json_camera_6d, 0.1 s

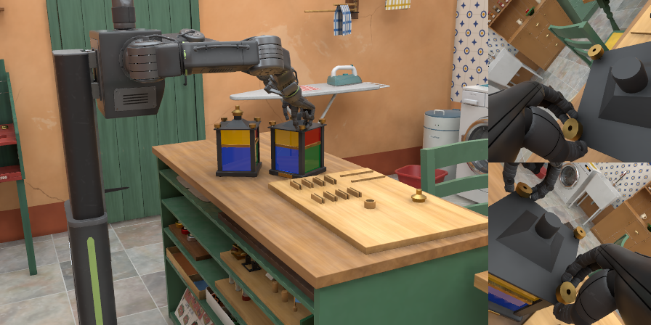R 194 -122 1865, 3 97 25, 79 -18 59, 26, tips 11 20 104, 20 59 105, 5 58 104, -8 34 51, -18 33 47. L 180 -168 2033, 1 97 26, -99 5 -13, 28, tips 12 -19 105, 20 -60 105, 5 -60 105, -8 -34 54, -18 -32 48. Base. Camera 572, -3 -96 -26
{"right": {"position": [0.194, -0.122, 1.865], "rotation": [-0.618, -0.180, 0.765, 0.785, -0.180, 0.593], "gripper": 0.026, "thumb": [0.011, 0.020, 0.104], "index": [0.020, 0.059, 0.105], "middle": [0.005, 0.058, 0.104], "ring": [-0.008, 0.034, 0.051], "little": [-0.018, 0.033, 0.047]}, "left": {"position": [0.180, -0.168, 2.033], "rotation": [0.139, 0.256, -0.957, -0.990, 0.047, -0.131], "gripper": 0.028, "thumb": [0.012, -0.019, 0.105], "index": [0.020, -0.060, 0.105], "middle": [0.005, -0.060, 0.105], "ring": [-0.008, -0.034, 0.054], "little": [-0.018, -0.032, 0.048]}, "base": [0.000, 0.000, 0.000]}

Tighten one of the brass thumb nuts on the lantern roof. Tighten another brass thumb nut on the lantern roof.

{"right": {"position": [0.196, -0.124, 1.865], "rotation": [-0.941, -0.056, 0.335, 0.338, -0.258, 0.905], "gripper": 0.028, "thumb": [0.012, 0.019, 0.104], "index": [0.020, 0.060, 0.105], "middle": [0.005, 0.059, 0.104], "ring": [-0.008, 0.034, 0.055], "little": [-0.018, 0.033, 0.049]}, "left": {"position": [0.182, -0.170, 2.033], "rotation": [0.649, 0.174, -0.741, -0.760, 0.192, -0.621], "gripper": 0.028, "thumb": [0.013, -0.018, 0.105], "index": [0.020, -0.060, 0.105], "middle": [0.005, -0.060, 0.105], "ring": [-0.008, -0.034, 0.055], "little": [-0.018, -0.032, 0.049]}, "base": [0.000, 0.000, 0.000]}
